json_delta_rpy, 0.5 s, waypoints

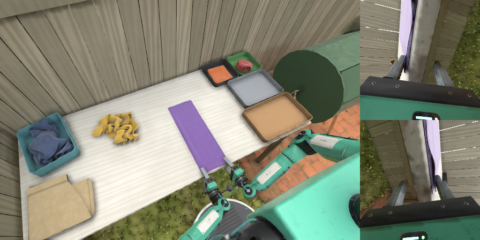R 405 -76 -25, 96 7 -25, 25 -1 97, 63. L 408 74 -25, 97 -7 -25, -25 0 -97, 62. Base. Camera 181 355 1067, 47 -25 -85, -44 -90 2

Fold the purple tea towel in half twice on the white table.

{"right": {"position": {"x": -36.7, "y": -0.4, "z": -1.5}, "rotation": {"roll": -0.1, "pitch": 0.5, "yaw": 0.0}, "grip": 0.56}, "left": {"position": {"x": -41.4, "y": 0.4, "z": -0.5}, "rotation": {"roll": 0.1, "pitch": 0.3, "yaw": 0.0}, "grip": 0.56}, "base": {"forward": 0.1, "left": 0.0, "turn_left": 0.0}}
